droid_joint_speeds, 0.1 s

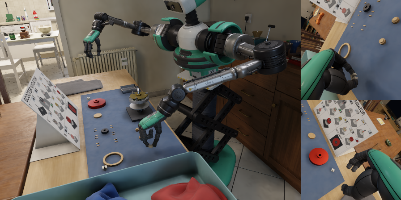R joints 140 89 -107 111 96 -73 3, 489 -372 263, -1 0 -100, 94 34 -1, 38, tips 15 20 124, 24 73 125, 6 74 125, -10 40 66, -21 39 60. L joints 117 74 -120 106 79 -36 -3, 559 312 62, 11 16 -98, -80 59 1, 3, tips 15 -34 124, 16 -60 125, 7 -44 68, -10 -40 60, -21 -40 54. Torso joints 175. Base. Camera 913 922 572, -47 -78 -43, -84 54 -6

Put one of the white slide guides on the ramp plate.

[0.00, -0.01, 0.00, 0.00, 0.00, 0.00, 0.01, 0.61, 0.000, 0.000, 0.000, 0.000, 0.000, 0.000, 0.000, 0.000, 0.000, 0.000, 0.000, 0.000, 0.000, 0.000, 0.000, 0.04, -0.21, 0.24, 0.68, -0.93, -0.67, 1.92, 1.00, 0.000, 0.000, 0.000, 0.000, 0.000, 0.000, 0.000, 0.000, 0.000, 0.000, 0.000, 0.000, 0.000, 0.000, 0.000, 0.000, 0.000, 0.000, 0.00]
